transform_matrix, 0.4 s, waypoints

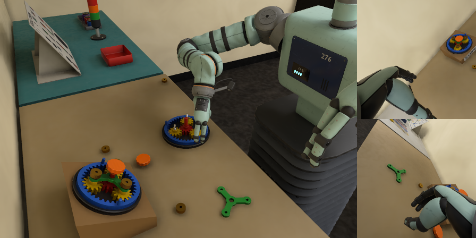R 425 -53 88, 0 0 -100, 65 76 0, 25, tips 13 21 104, 18 58 106, 3 58 105. L 452 332 374, 0 0 -100, -100 0 0, 81, tips 13 10 103, 18 -89 104, 3 -90 105. Base. Camera 765 490 620, -35 -72 -60, -90 44 0
right matrix: -0.764 0.646 0.004 0.425 0.646 0.764 -0.004 -0.053 -0.006 0.000 -1.000 0.088; gripper: 0.025; thumb: 0.013 0.021 0.104; index: 0.018 0.058 0.106; middle: 0.003 0.058 0.105
left matrix: 0.001 -1.000 0.000 0.452 -1.000 -0.001 -0.001 0.332 0.001 0.000 -1.000 0.374; gripper: 0.081; thumb: 0.013 0.010 0.103; index: 0.018 -0.089 0.104; middle: 0.003 -0.090 0.105
base: 0.000 0.000 0.000

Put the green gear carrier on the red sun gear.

right matrix: -0.331 0.943 0.001 0.435 0.943 0.331 -0.008 0.063 -0.008 -0.001 -1.000 0.075; thumb: 0.013 0.020 0.104
left matrix: 0.001 -1.000 -0.001 0.452 -1.000 -0.001 -0.001 0.333 0.001 0.001 -1.000 0.373
